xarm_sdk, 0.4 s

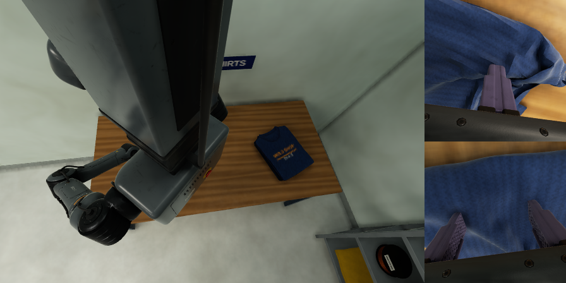R 201 -137 58, 0 0 -100, -78 63 0, 85. L 263 18 74, 0 0 -100, 63 78 0, 0. Base. Camera -187 137 1271, 21 -40 -89, -80 -59 8
right.set_servo_cartesian([201.3, -137.5, 57.8, 179.9, 0.0, -128.8])
right.set_gripper_position(770)
left.set_servo_cartesian([263.1, 18.0, 74.0, -179.7, 0.0, 140.8])
left.set_gripper_position(0)
base.move(0.0, 0.0, 0.0)

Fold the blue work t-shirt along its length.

right.set_servo_cartesian([201.4, -137.5, 57.8, 179.9, -0.1, -128.9])
right.set_gripper_position(807)
left.set_servo_cartesian([263.1, 18.5, 74.0, -179.7, 0.0, 140.9])
base.move(0.1, 0.1, 0.0)
